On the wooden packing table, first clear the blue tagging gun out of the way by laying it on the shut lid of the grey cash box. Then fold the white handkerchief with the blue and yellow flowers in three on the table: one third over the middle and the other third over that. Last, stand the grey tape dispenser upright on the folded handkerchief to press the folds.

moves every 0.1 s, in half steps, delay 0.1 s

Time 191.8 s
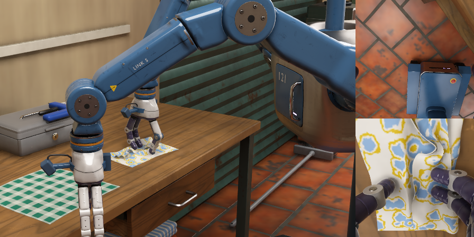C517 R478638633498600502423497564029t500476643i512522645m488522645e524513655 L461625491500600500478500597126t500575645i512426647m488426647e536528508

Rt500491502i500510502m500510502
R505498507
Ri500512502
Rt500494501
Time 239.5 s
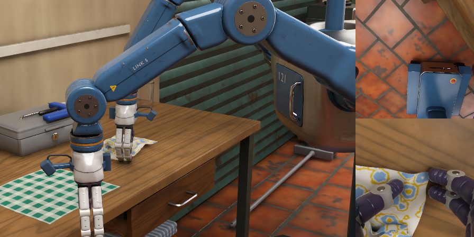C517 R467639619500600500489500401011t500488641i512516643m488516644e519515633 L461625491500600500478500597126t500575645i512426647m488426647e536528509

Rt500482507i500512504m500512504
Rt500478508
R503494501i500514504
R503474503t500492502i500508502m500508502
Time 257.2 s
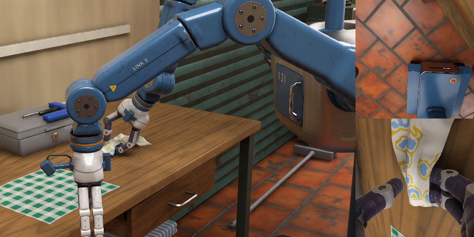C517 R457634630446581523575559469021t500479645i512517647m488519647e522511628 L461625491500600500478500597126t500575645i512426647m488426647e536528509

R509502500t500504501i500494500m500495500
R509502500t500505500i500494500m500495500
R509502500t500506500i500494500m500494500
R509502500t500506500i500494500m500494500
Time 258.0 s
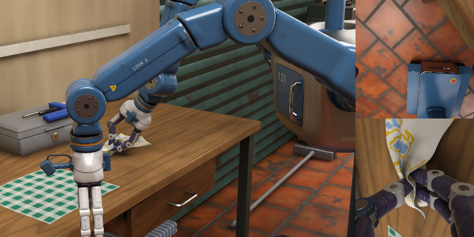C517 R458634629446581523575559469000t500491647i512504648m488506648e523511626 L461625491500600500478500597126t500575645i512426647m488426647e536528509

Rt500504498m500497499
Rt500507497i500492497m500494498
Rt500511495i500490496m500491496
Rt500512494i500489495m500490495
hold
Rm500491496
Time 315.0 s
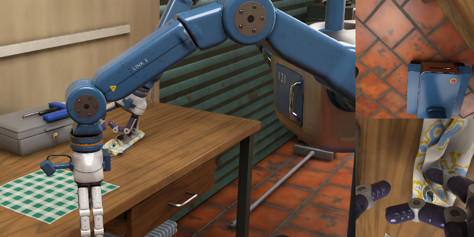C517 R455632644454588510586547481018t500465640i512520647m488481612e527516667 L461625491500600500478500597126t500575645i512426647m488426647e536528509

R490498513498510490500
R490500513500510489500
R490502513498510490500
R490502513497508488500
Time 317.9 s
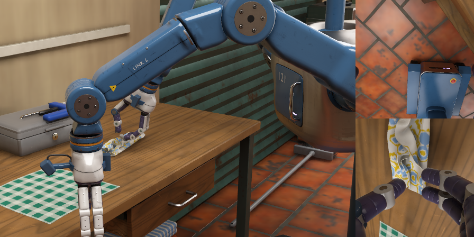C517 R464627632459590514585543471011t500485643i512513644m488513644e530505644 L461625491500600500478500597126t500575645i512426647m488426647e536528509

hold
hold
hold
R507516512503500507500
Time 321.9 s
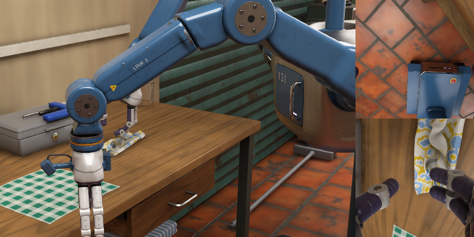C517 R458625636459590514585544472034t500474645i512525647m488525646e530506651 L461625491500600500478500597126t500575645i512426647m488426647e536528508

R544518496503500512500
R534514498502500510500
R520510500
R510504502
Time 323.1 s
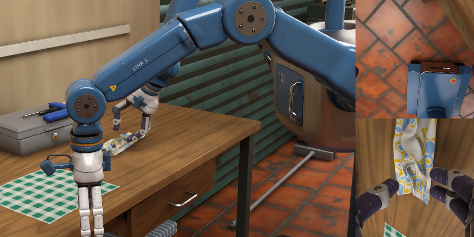C517 R464628635453587516582550473034t500474645i512525647m488525646e530506649 L461625491500600500478500597126t500575645i512426647m488426647e536528509

R499524512503502512500
R494526511503500512500
R491518510504500509500
R490508507502500505500
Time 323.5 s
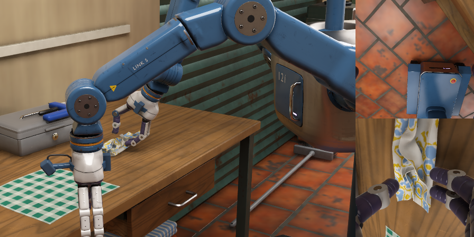C517 R463631637448583517579555473034t500474645i512525647m488525646e526509649 L461625491500600500478500597126t500575645i512426647m488426647e536528508

R490502502
R491500500
R490500498
R491498495
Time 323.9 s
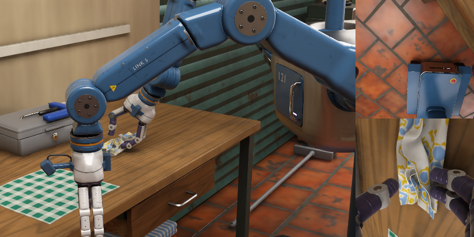C517 R460633637446582518578557474034t500474645i512525647m488525646e524511647 L461625491500600500478500597126t500575645i512426647m488426647e536528508

R493498494
R497498497
hold
hold
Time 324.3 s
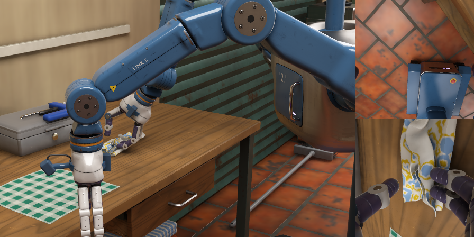C517 R457633635446582518578557474034t500474645i512525647m488525646e523511644 L461625491500600500478500597126t500575645i512426647m488426647e536528509

hold
R505500502t500504500i500495500m500495500
R507502501499500498500
R508504503498500496500t500504500i500495500m500495500
R508504503498500496500t500504500i500495500m500495500
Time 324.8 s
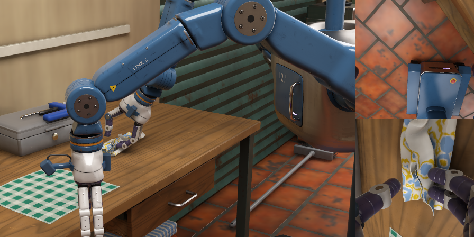C517 R457633635446582518578557474028t500476645i512522647m488522646e523511644 L461625491500600500478500597126t500575645i512426647m488426647e536528509

R508504503500500496500t500504500i500495500m500495500
R509504500500500496500t500504500i500495500m500495500
R509504500498500496500t500504500i500495500m500495500
R509504500498502495500t500504500i500495500m500495500
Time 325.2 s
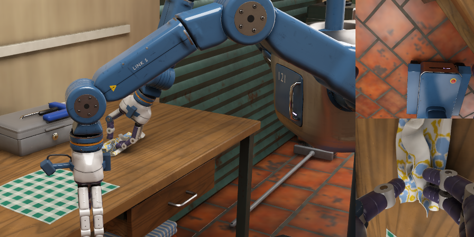C517 R458634635449584517580554474018t500481645i512516647m488516646e523511644 L461625491500600500478500597126t500575645i512426647m488426647e536528509

R508504503t500504500i500495500m500495500
R508504503500500496500t500504500i500495500m500495500
R508504503500500496500t500504500i500495500m500495500
R507502501t500504500i500495500m500495500
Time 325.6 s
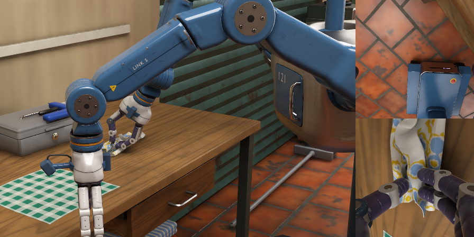C517 R459635635452586516581551473007t500486645i512510647m488510647e523511644 L461625491500600500478500597126t500575645i512426647m488426647e536528509

Rt500504500i500495500m500495500
Rt500504500i500495500m500495500
Rt500504501i500494500m500495500
Rt500504501m500495500
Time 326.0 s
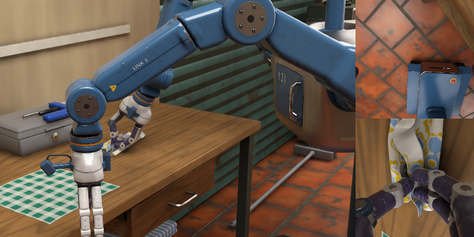C517 R459635635452587516582550472000t500491645i512505647m488505647e523511644 L461625491500600500478500597126t500575645i512426647m488426647e536528509

Rt500505500
Rt500507499
Rt500506498i500496498m500495498
Rt500508496i500493497m500493497
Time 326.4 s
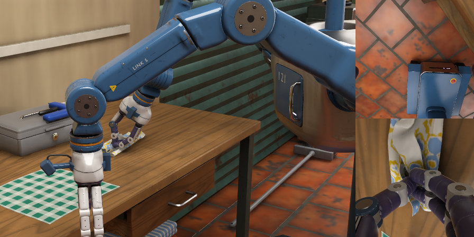C517 R459635635452586516582550473000t500495647i512502648m488502648e523511644 L461625491500600500478500597126t500575645i512426647m488426647e536528509

Rt500510495i500491496m500492496
Rt500510495m500492496
R506500504500500496500
R507496506500500489500i500492496
R506490504497502484500
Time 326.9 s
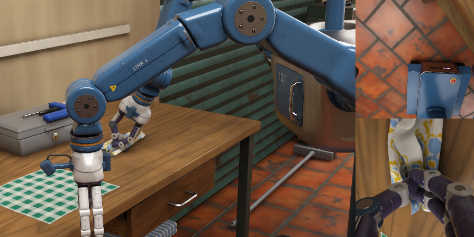C517 R459635635455588516583548473000t500496646i512501647m488501647e523511644 L461625491500600500478500597126t500575645i512426647m488426647e536528509

R506486504496502480500
R506486504496500480500
R506486504496500480500
R504486505493500479500
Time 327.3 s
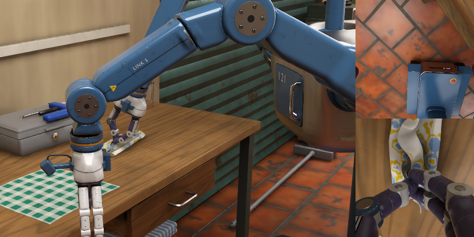C517 R459632635467594513589535471000t500496646i512501647m488501647e525510647 L461625491500600500478500597126t500575645i512426647m488426647e536528509

R503488503493500479500
R503488503492500482500
R505488502492500482500
R505490502493500484500t500499500i500503500m500503500
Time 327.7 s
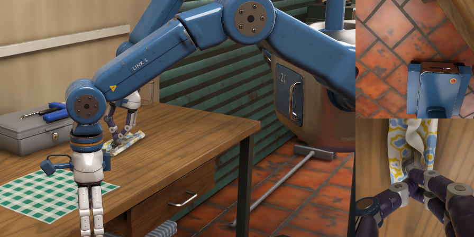C517 R459629634483598507593518469000t500496646i512501647m488501647e525510649 L461625491500600500478500597126t500575645i512426647m488426647e536528508

hold
Ri500502499
hold
hold
Rt500501499m500500499
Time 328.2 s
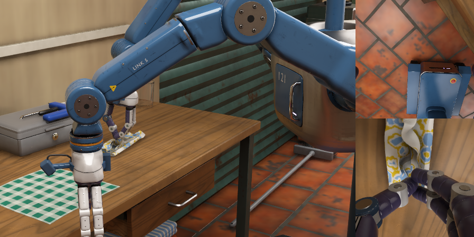C517 R459629634487599505594514469000t500495645i512504647m488504647e524511650 L461625491500600500478500597126t500575645i512426647m488426647e536528508

Ri500499499
hold
Rt500502499i500498499m500499499
Rm500498499
hold
Rt500502499
hold
Ri500498499
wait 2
Rt500502499
hold
Rt500500499i500501500m500501500
R508500503501502502500t500493501i500507501m500507501
R512502503502502504500t500486501i500513501m500513501
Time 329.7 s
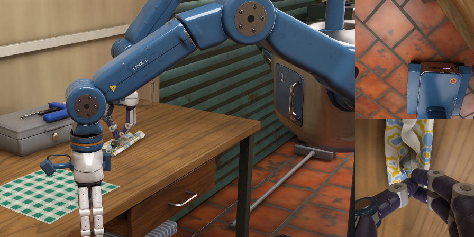C517 R459629634487599505594514469000t500494645i512506646m488505646e524511649 L461625491500600500478500597126t500575645i512426647m488426647e536528509

R512504503502500505500t500486501i500513500m500513500
R512504503501500506500m500509500
R512502503501500506500i500504500
R512502503
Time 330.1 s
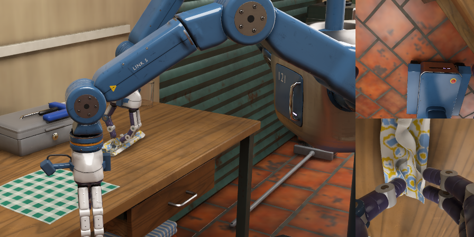C517 R461630634483598506593518469019t500481646i512518646m488517647e525510650 L461625491500600500478500597126t500575645i512426647m488426647e536528509

R512502503502500504500
hold
hold
R507508506
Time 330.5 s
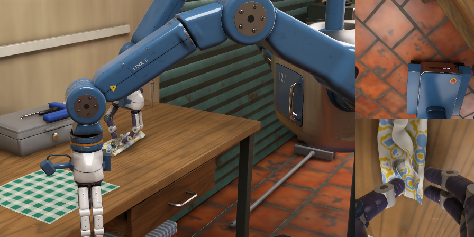C517 R462630633481598506593520469021t500480646i512518647m488518647e526510650 L461625491500600500478500597126t500575645i512426647m488426647e536528509

R507516506499500498500
R506520504
R506520504500500496500
R508516503
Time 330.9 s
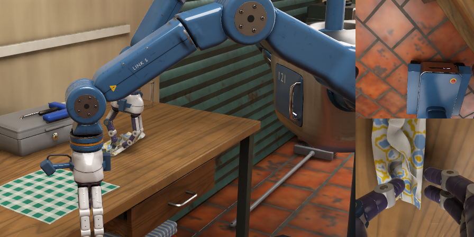C517 R462634633483598506593518469021t500480646i512518647m488518647e523512649 L461625491500600500478500597126t500575645i512426647m488426647e536528508

R506514504499502498500
R507508506
hold
hold
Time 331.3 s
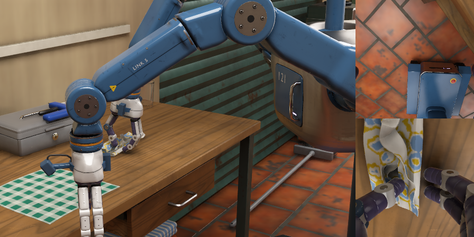C517 R462637633484599506593517469021t500480646i512518647m488518647e522513648 L461625491500600500478500597126t500575645i512426647m488426647e536528509

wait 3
R504498505
hold
R506498504
hold
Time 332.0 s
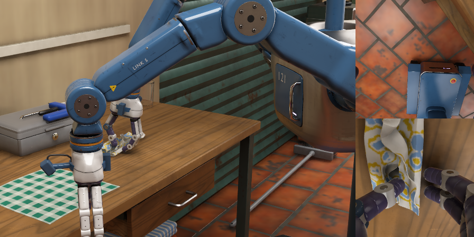C517 R462636633484599506593517469021t500480646i512518647m488518647e522513648 L461625491500600500478500597126t500575645i512426647m488426647e536528509

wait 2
R505498507t500505500i500495500m500495500
R502498505
R501498506t500505500i500495500m500495500
R501498506t500505500i500495500m500495500
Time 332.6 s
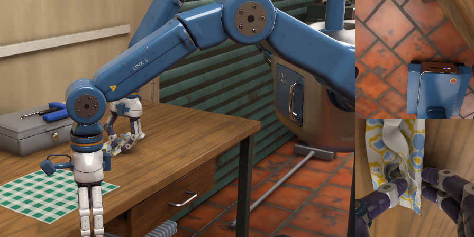C517 R461636633484599505593517469013t500484646i512514647m488514647e522513648 L461625491500600500478500597126t500575645i512426647m488426647e536528509

R501496506t500505500i500495500m500495500
R499496507t500505500i500495500m500495500
R500496509t500505500i500495500m500494500
R501498508t500505500i500495500m500495500
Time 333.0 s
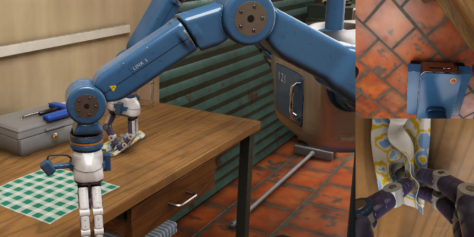C517 R460636634484599505593517469000t500491646i512508647m488508647e521514648 L461625491500600500478500597126t500575645i512426647m488426647e536528508

R502498505t500505500i500495500m500494500
R502498505t500505500i500494500m500494500
Ri500496499m500496499
Rt500506497i500495497m500494497
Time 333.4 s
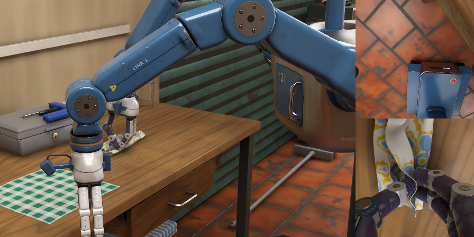C517 R459636634484599505593517469000t500493647i512505648m488505648e521514649 L461625491500600500478500597126t500575645i512426647m488426647e536528508

Rt500510495i500492496m500491496
Rt500512494i500490496m500490495
hold
hold
Rm500491496
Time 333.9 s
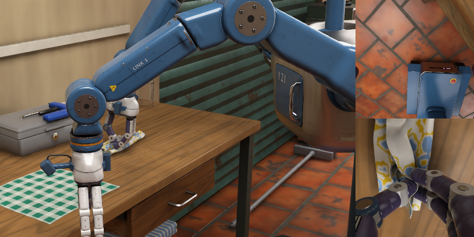C517 R459636634484599505593517469000t500495646i512503647m488504647e521514649 L461625491500600500478500597126t500575645i512426647m488426647e536528509

hold
R506492504501500497500
R508484503499500494500
R507480501498500490500
R505478502497502488500
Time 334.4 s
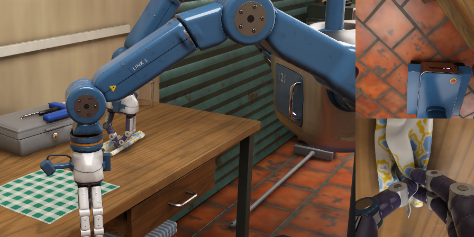C517 R459634634487599505594514469000t500495646i512503647m488504647e521514648 L461625491500600500478500597126t500575645i512426647m488426647e536528509

R506478504496502486500
R506478504494502485500
R505480502494502485500
R505480502495502485500
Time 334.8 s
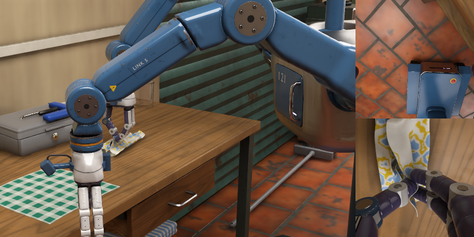C517 R460629633497600501595503467000t500495646i512503647m488504647e522513649 L461625491500600500478500597126t500575645i512426647m488426647e536528509

R503486503498502490500
R503492503498502496500
hold
hold
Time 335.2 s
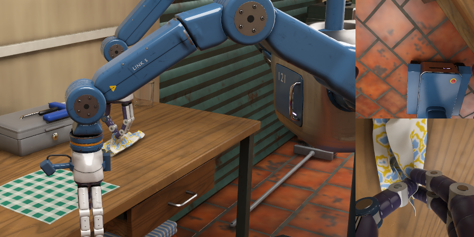C517 R460627633503600499594497467000t500495646i512503647m488504647e521514649 L461625491500600500478500597126t500575645i512426647m488426647e536528508

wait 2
R504498505
R507498506
R507498506500500500500
hold
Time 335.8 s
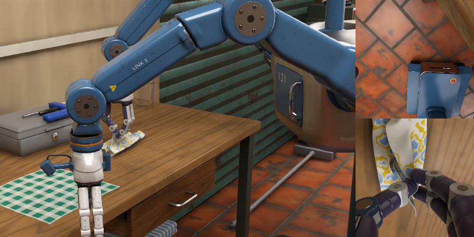C517 R460627633503600499594497467000t500495646i512503647m488504647e522514650 L461625491500600500478500597126t500575645i512426647m488426647e536528509

hold
hold
R498498505497502493500
R491498509495502483500
R487500510493502479500
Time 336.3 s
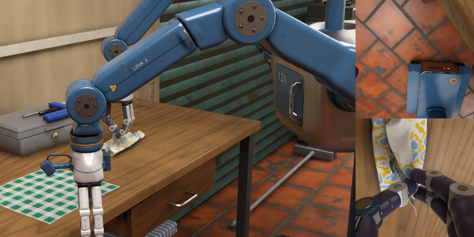C517 R460627633505600497594494466000t500495646i512503647m488504647e521515650 L461625491500600500478500597126t500575645i512426647m488426647e536528509

R487500510493502479500
R487500510493502479500
R487502510493504479500
R488506512493506479500
